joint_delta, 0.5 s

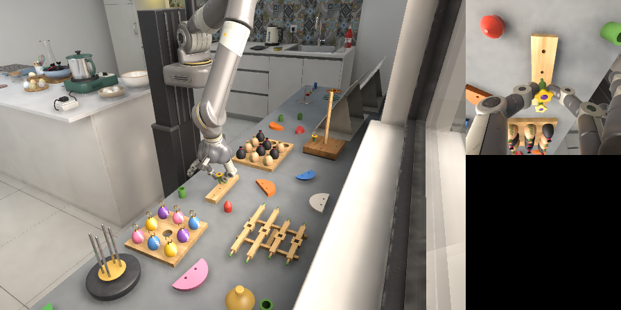R joints 22 60 -32 112 -112 -51 -83, 334 -292 874, -10 26 -96, -99 -5 8, 10, tips 0 -18 175, 30 108 169, 0 15 177, -30 108 169. Torso joints 922. Base. Camera 840 -1044 1451, -45 76 -48, 87 49 -3

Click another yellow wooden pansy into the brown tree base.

R494486492507493492507490t500502499i500499499m500498500r500499500 B500500500
